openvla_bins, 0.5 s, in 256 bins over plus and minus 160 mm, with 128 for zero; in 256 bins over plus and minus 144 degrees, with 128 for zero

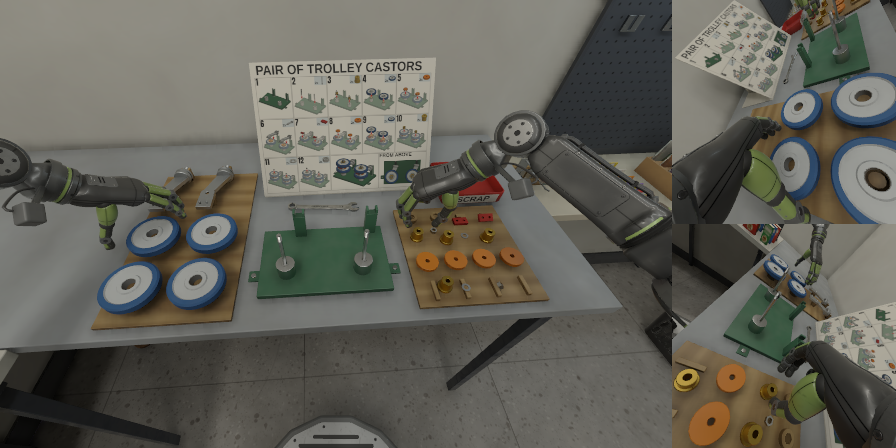R 177 -7 583, -3 67 74, -99 -10 5, 39, tips 15 20 124, 23 74 125, 6 74 125, -10 40 66, -21 39 59. L -372 9 563, -1 66 75, -78 47 -42, 96, tips 15 19 119, 21 -113 120, 4 -113 121, -13 -114 118, -28 -111 98. Base. Head 0 48. Camera 488, 0 -67 -75

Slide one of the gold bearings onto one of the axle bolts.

128 131 132 128 128 128 99 128 128 128 128 128 128 128 128 128 128 129 127 128 128 128 128 128 128 128 128 128 255 128 128 128 128 128 128 128 128 128 128 128 128 128 128 128 128 128 128 128 128
